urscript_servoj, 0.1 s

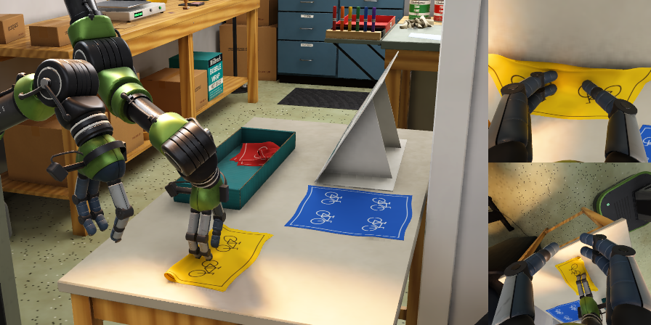R joints 5 -6 121 -12 -77 -163, 469 -276 166, 0 0 -100, -92 39 0, 31, tips 0 -25 145, 12 23 147, -12 24 147. L joints -34 28 51 -33 -100 -58, 533 -14 18, 0 -1 -100, 5 100 -1, 37, tips 0 28 146, 12 -26 146, -12 -27 146. Torso joints 715. Base. Camera 1006 -1127 621, -32 89 -34, 94 33 -1
servoj([0.0821, -0.1062, 2.1130, -0.2104, -1.3397, -2.8469]) # right
rq_move(192) # right
set_thumb([0.000, -0.025, 0.145]) # right
set_index([0.012, 0.023, 0.147]) # right
set_middle([-0.012, 0.024, 0.147]) # right
servoj([-0.5932, 0.4944, 0.8858, -0.5817, -1.7446, -1.0196]) # left
rq_move(181) # left
set_thumb([0.000, 0.028, 0.146]) # left
set_index([0.012, -0.026, 0.146]) # left
set_middle([-0.012, -0.027, 0.146]) # left
set_torso([0.715])
set_base([0.000, 0.000, 0.0000])

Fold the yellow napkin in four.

servoj([0.0819, -0.1046, 2.1119, -0.2105, -1.3407, -2.8469]) # right
rq_move(191) # right
set_index([0.012, 0.023, 0.146]) # right
set_middle([-0.012, 0.023, 0.147]) # right
servoj([-0.5914, 0.4928, 0.8836, -0.5779, -1.7366, -1.0209]) # left
rq_move(192) # left
set_thumb([0.000, 0.022, 0.146]) # left
set_index([0.012, -0.022, 0.146]) # left
set_middle([-0.012, -0.023, 0.146]) # left
set_base([0.000, 0.000, -0.0001])
